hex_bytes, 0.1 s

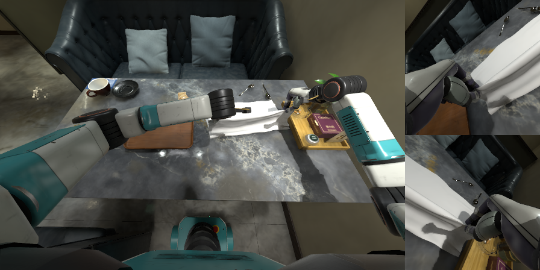R 387 459 430, 1 100 0, -13 0 99, 0, tips 16 39 123, 24 52 120, 8 50 124, -8 29 64, -17 31 57. L 53 458 370, 0 100 1, 13 1 -99, 0, tips 16 -38 123, 23 -52 120, 8 -51 125, -8 -28 64, -17 -31 57. Camera 562, 0 85 53, 100 0 0

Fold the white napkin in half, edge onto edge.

7F67C67D8800800801FFF80080080080080080080080080080080080080080080080D83B7D1800800801FE7800800800800800800800800800800800800800800800
